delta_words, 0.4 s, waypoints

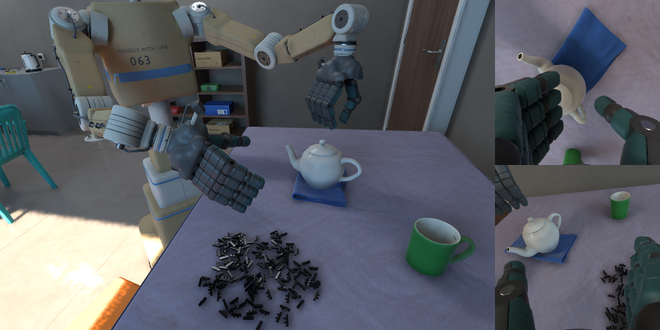R -30 297 536, 87 47 14, 3 23 -97, 156, tips 0 -96 181, 43 94 184, 14 94 184, -14 94 184, -43 94 184. L 256 276 779, -8 100 -4, 93 9 36, 50, tips 0 40 180, 43 -36 184, 14 -36 184, -14 -36 184, -43 -36 184. Camera 490, -3 49 87, 100 7 0

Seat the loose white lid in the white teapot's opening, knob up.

R right 0t500500500i500499500m500499500r500500500l500499500 L right 94 up 9 away 110 tipaway 0 open 1t500500500i500500500m500500500r500500500l500500500
